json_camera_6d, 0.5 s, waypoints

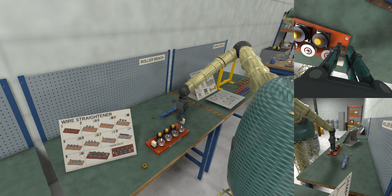R 262 151 1233, -1 88 47, 74 -31 60, 19. Base. Camera 808, 2 -89 -46
{"arm": {"position": [0.262, 0.151, 1.233], "rotation": [-0.672, -0.351, 0.652, 0.741, -0.308, 0.597], "gripper": 0.019}, "base": [0.000, 0.000, 0.000]}

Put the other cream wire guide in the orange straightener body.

{"arm": {"position": [0.262, 0.153, 1.234], "rotation": [-0.673, -0.349, 0.652, 0.740, -0.309, 0.598], "gripper": 0.009}, "base": [0.000, 0.000, 0.000]}
